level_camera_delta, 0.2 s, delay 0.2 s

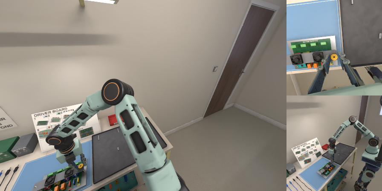R -380 650 284, 0 100 1, 83 -1 56, 32. Base. Camera 743, 0 51 86, 100 0 0

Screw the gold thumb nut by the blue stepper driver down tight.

R500500500500500500468 B500500500
